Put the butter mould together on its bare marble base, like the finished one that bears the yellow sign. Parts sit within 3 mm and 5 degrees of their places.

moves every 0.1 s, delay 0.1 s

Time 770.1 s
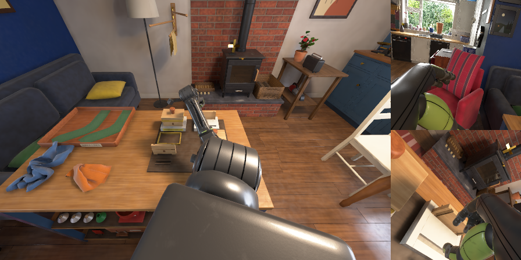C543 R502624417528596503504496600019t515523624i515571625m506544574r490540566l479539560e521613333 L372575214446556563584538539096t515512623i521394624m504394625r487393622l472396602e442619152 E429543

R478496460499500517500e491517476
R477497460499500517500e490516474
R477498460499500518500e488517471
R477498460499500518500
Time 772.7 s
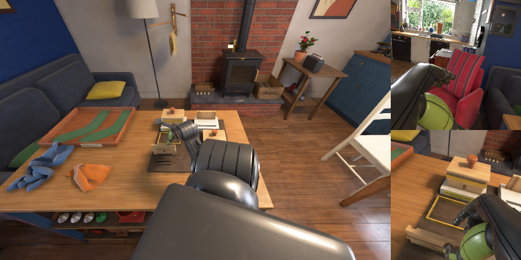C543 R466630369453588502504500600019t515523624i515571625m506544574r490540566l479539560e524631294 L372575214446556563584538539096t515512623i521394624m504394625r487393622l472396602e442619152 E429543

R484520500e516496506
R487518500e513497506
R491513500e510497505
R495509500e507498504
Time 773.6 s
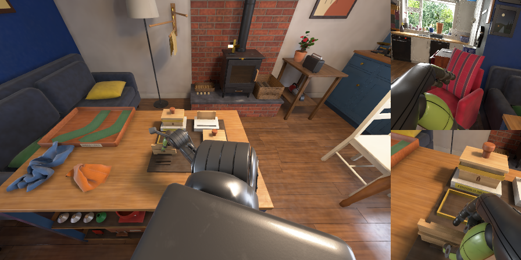C543 R458640369453588501504500600019t515523624i515571625m506544574r490540566l479539560e533629297 L372575214446556563584538539096t515512623i521394624m504394625r487393622l472396602e442619152 E429543

Ri500495500
Rt500504500i500495500
Ri500495500
Rt500504500i500495500
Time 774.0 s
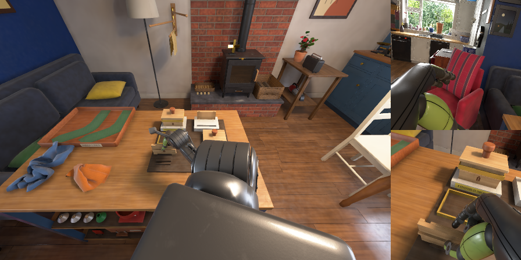C543 R458640369453588501504500600011t515528624i515565625m506544574r490540566l479539560e533629297 L372575214446556563584538539096t515512623i521394624m504394625r487393622l472396602e442619152 E429543

Rt499504500i500495500
Ri500495500
Rt500504500i501495500
Rt500504500i501494500
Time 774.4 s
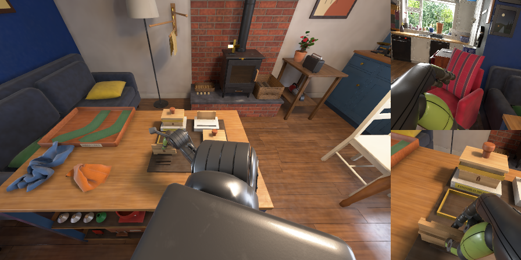C543 R458640369453588501504501600004t515533624i516559626m506544574r490540566l479539560e533629297 L372575214446556563584538539096t515512623i521394624m504394625r487393622l472396602e442619152 E429543

R500498500t500501500i500498500
R500493500t501505498i501494497m500500499r500500499l500501499
R500488500t501511496i502489495m500500497r500500497l501500497
R501482500t501514496i502488495
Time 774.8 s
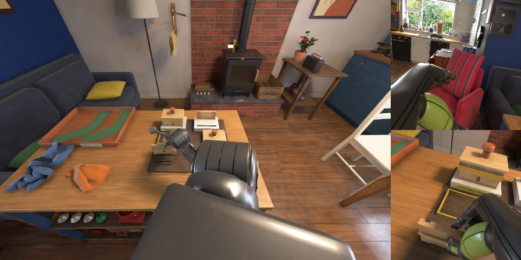C543 R458639369453588501504501600002t515533625i516557626m506544574r490540566l479539560e532629298 L372575214446556563584538539096t515512623i521394624m504394625r487393622l472396602e442619152 E429543

R501479499m500500497r500500497l501501497
R500481499t502512496m500500497r500500497l501500497
R500486500i502488496m500500497
R501492500m500500497r500500497l500500498
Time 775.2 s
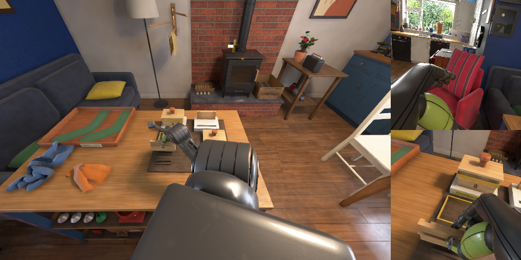C543 R458632369453588501504500600001t514534624i516556625m507544570r490540562l479540556e531628301 L372575214446556563584538539096t515512623i521394624m504394625r487393622l472396602e442619152 E429543

hold
Rm500500497r500501497l500500498
hold
R501499500m500500497r500501498l500501498
R506497504
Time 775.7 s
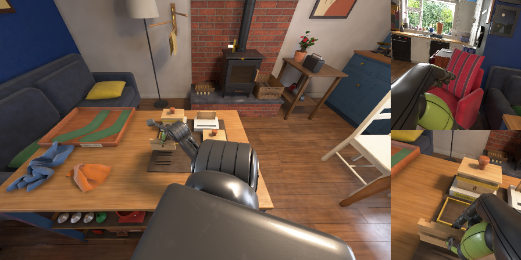C543 R459630369453588501504501600001t515534624i516556625m507544566r490541558l479539553e531628302 L372575214446556563584538539096t515512623i521394624m504394625r487393622l472396602e442619152 E429543

R512495510501500499500m500501498r499501499
R520494516
R528494522m500501499r500501499l500501499
R534494527500501499500
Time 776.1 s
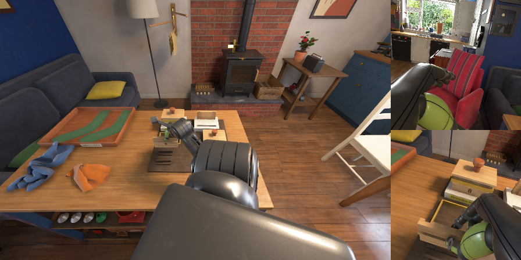C543 R463629374454589502504500600001t515534624i516556625m507545564r490541557l478541552e533627304 L372575214446556563584538539096t515512623i521394624m504394625r487393622l472396602e442619152 E429543

R537494530501501498500
R538494531501501498500r499501499e520488513
R538494531501501498500e519487513
R539495531501501498500e516488512
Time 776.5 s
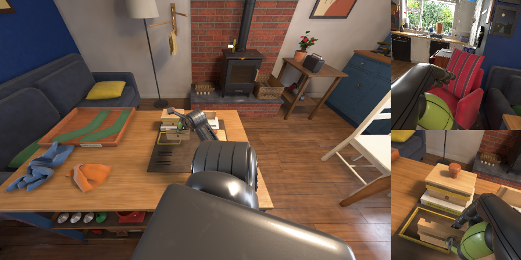C543 R479627387456590503504499600001t515534624i516556625m507546563r490542556l478541551e541622309 L372575214446556563584538539096t515512623i521394624m504394625r487393622l472396602e442619152 E429543

R539495531501501498500e514488511
R538496531501501498500e513488512
R538496531
R537497530501501498500
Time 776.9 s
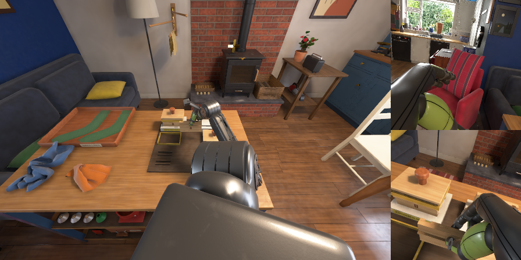C543 R496626401459591504505498600001t515534624i516556625m507546563r489543556l478542551e547617315 L372575214446556563584538539096t515512623i521394624m504394625r487393622l472396602e442619152 E429543

R537498530
R533500527501501498500
R528501522
R520503515501501499500
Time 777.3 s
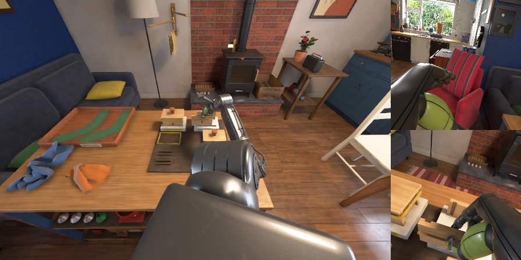C543 R511626414461592505506498600001t515534624i516556625m507546563r489543556l478542551e551611321 L372575214446556563584538539096t515512623i521394624m504394625r487393622l472396602e441619152 E429543

R512505509
R505503504
hold
hold
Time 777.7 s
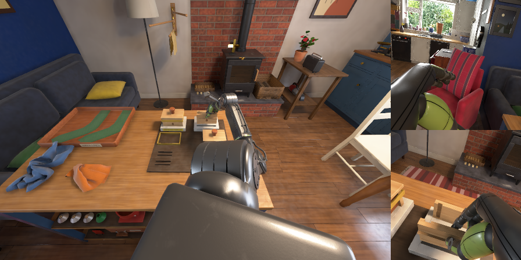C543 R518628419462592505507497600001t515534624i516556625m507546563r489543556l478542551e551610323 L372575213446556563584538539096t515512623i521394624m504394625r487393622l472396602e441619152 E429543

hold
hold
hold
R499498498
hold
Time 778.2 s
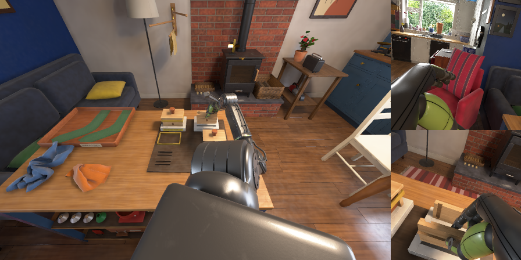C543 R518628419462592506507497600001t515534624i516556625m507546563r489543556l478542551e551610322 L372575214446556563584538539096t515512623i521394624m504394625r487393622l472396602e441619152 E429543

hold
hold
R501501499500500498500
R501504500500501497500
R501502500
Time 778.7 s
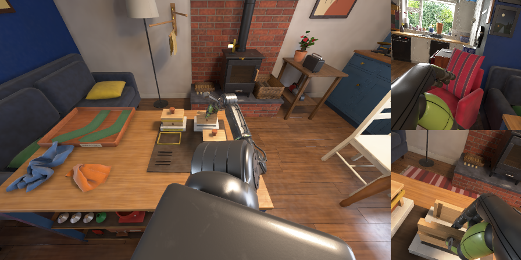C543 R518628419463593505507497600001t515534624i516556625m507546563r489543556l478542551e551610322 L372575214446556563584538539096t515512623i521394624m504394625r487393622l472396602e441619152 E429543

hold
hold
hold
R500502499
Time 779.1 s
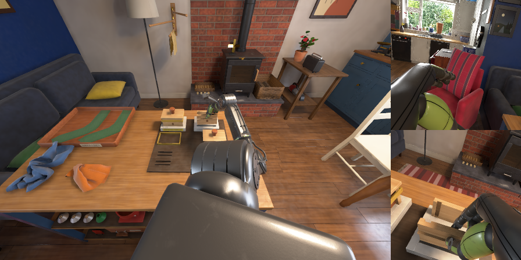C543 R518629419464593506508497600001t515534624i516556625m507546563r489543556l478542551e551610322 L372575214446556563584538539096t515512623i521394624m504394625r487393622l472396602e441619152 E429543

R499506499
R499506499
R499504499
R499503499
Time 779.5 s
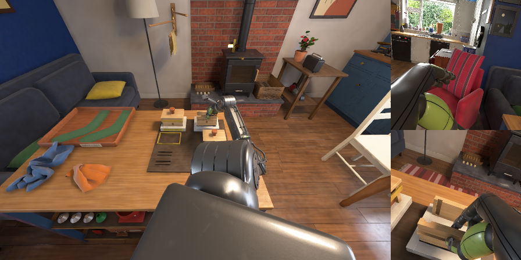C543 R518632419464593506508497600001t515534624i516556625m507546563r489543556l478542551e551611322 L372575214446556563584538539096t515512623i521394624m504394625r487393622l472396602e441619152 E429543

R498503499
R498502499t503512497
R498502499
R499502499500500501500
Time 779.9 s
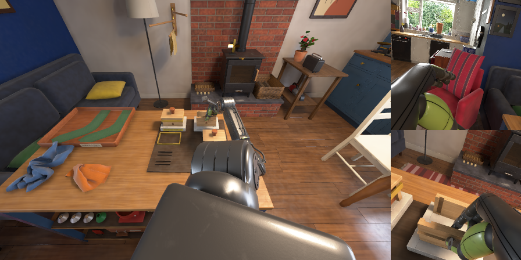C543 R517634419464593506508497600001t515534624i516556625m507546563r489543556l478542551e550611321 L372575214446556563584538539096t515512623i521394624m504394625r487393622l472396602e441619152 E429543

R500502499
R501501499500500501500
R501500499500500502500
R501500499500500502500
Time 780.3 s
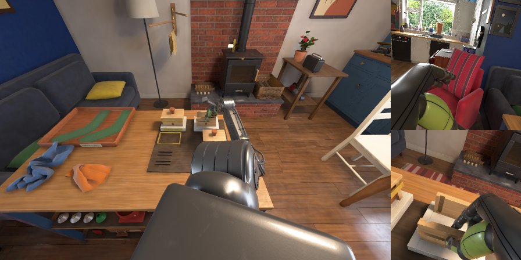C543 R517635419463593506507497600001t515534624i516556625m507546563r489543556l478542551e550612321 L372575214446556563584538539096t515512623i521394624m504394625r487393622l472396602e441619152 E429543

R501500499500500502500
R501499499
R501499499500500501500
R501500499500500502500
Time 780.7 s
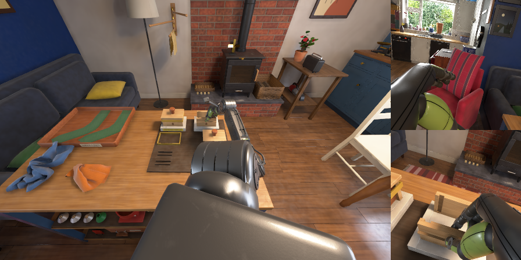C543 R517635419461592505508497600001t515534624i516556625m507546563r489543556l478542551e550612321 L372575214446556563584538539096t515512623i521394624m504394625r487393622l472396602e441619152 E429543

R501500499
R501500499500500501500
R501501499500500501500
R501501499
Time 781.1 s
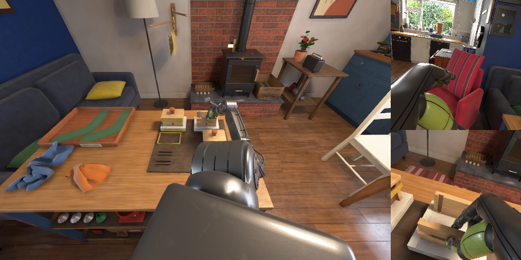C543 R518636419459591505507498600001t515534624i516556625m507546563r489543556l478542551e550612320 L372575214446556563584538539096t515512623i521394624m504394625r487393622l472396602e441619152 E429543

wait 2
Rt501506498i501494498
Rt499500500i500499500
Rt500498500i500502500
Rt500496500i499504500
Rt500490500i499512500m500500502r500499502l500499501
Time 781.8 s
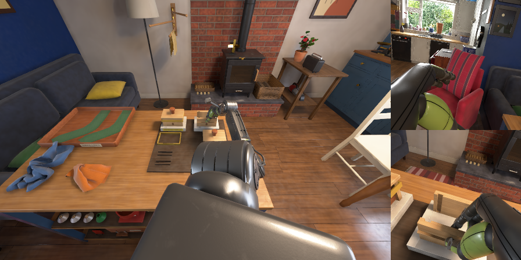C543 R518636419458591505508498600003t515533625i516557626m507546563r489543556l478542551e550612320 L372575214446556563584538539096t515512623i521394624m504394625r487393622l472396602e441619152 E429543

Rt500489500i499514500m500497504r500498506l501497503
Rt500493500i500510500m500499504r500499504l501498505
Rt500498500i500503500m500499507r500499503
Rm500500506r500499505l500500502
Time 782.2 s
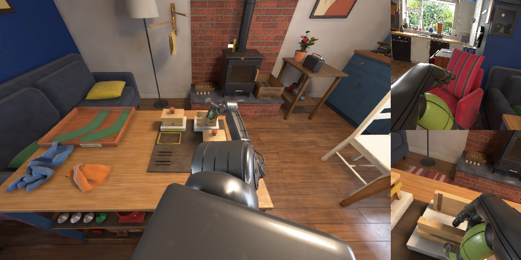C543 R518637419458591505508498600019t515523625i515570626m507543567r490541560l478539554e550612320 L372575214446556563584538539096t515512623i521394624m504394625r487393622l472396602e441619152 E429543

Rm499500506l500501503
R501493499m499500502r500500504
R502484498m500500502l500500503
R503476493500496498500m500500501r500500501
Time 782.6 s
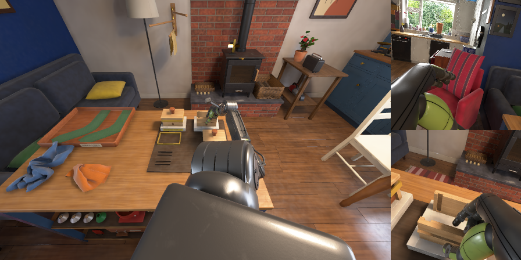C543 R518636419458591505508498600019t515523625i515570626m506543573r490540565l478540557e550612320 L372575214446556563584538539096t515512623i521394624m504394625r487393622l472396602e441619152 E429543

R503473485500490495500
R503476479500487492500l501500501
R503481477501485491500
R502486476501484491500t500501500
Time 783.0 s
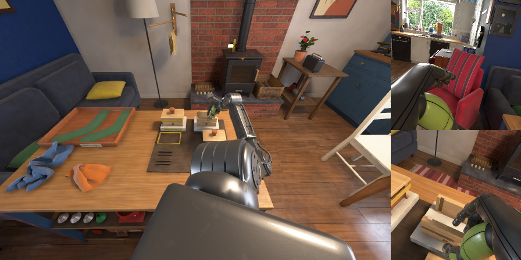C543 R520626413464593501496498600019t515523625i515570626m506543574r490540566l478539559e555608320 L372575214446556563584538539096t515512623i521394624m504394625r487393622l472396602e441619152 E429543

R502491476501484490500
R502492476502484490500i500499500
R502493476502484491500
R502495475503484491500t500501500i500498500
